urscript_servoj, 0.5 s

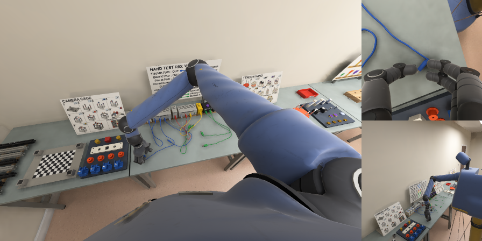R joints 81 0 -117 103 -65 -16 43, 513 168 26, 0 1 -100, -85 52 0, 20, tips 0 -22 158, 15 20 160, -15 20 160. Torso joints 868. Base. Head -12 52. Camera 131 -17 876, 60 -13 -79, -21 -98 0
servoj([1.4091, 0.0041, -2.0498, 1.8039, -1.1325, -0.2725, 0.7578])
rq_move(222)
set_thumb([0.000, -0.022, 0.158])
set_index([0.015, 0.020, 0.160])
set_middle([-0.015, 0.020, 0.160])
set_torso([0.868])
set_base([0.000, 0.000, 0.0000])
set_head([-0.2085, 0.9072])

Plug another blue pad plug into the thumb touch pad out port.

servoj([1.4027, 0.0048, -2.0401, 1.8072, -1.1494, -0.2816, 0.8380])
rq_move(223)
set_thumb([0.000, -0.022, 0.159])
set_middle([-0.015, 0.021, 0.160])
